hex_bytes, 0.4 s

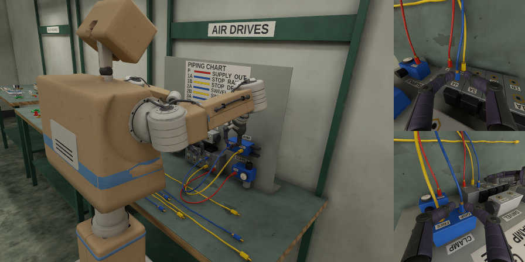R 173 398 1065, -16 90 41, -59 -42 69, 15, tips 0 -15 146, 0 16 147. L 38 507 1193, 45 89 -10, -68 41 61, 15, tips 0 16 146, 0 -16 147. Base. Camera 631, 2 31 95, 100 -6 0

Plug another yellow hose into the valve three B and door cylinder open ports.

9E165E6BA8FF793AFDE388008008008008008008F6A1A6FD6DC7A74D0E3C8008008008008008007FB800800
